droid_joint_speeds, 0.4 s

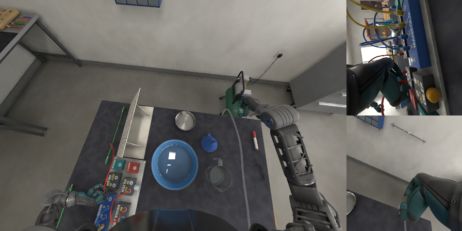R joints -7 45 6 127 34 -78 39, 469 -347 290, 4 16 -99, 97 -24 0, 12, tips 17 28 107, 17 66 107, 7 44 74, -10 41 66. L joints -56 22 34 96 -80 100 -21, 72 379 89, 59 -60 -54, 71 71 0, 2, tips 17 -35 106, 19 -57 108, 7 -46 63, -10 -43 56. Torso joints 468. Base. Head 0 69. Camera 216 0 856, 36 0 -93, 0 -100 0

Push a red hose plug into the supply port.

[0.00, 0.00, 0.00, 0.00, 0.00, 0.00, 0.00, 0.88, 0.000, 0.000, 0.000, 0.000, 0.000, 0.000, 0.000, 0.000, 0.000, 0.000, 0.000, 0.000, 0.19, -0.17, -0.37, 0.46, -0.25, -0.30, 0.50, 1.00, -0.001, 0.006, 0.003, -0.001, -0.005, 0.005, 0.000, 0.000, 0.000, 0.000, 0.000, -0.003, -0.001, 0.000, 0.000, 0.000, 0.00, 0.00]
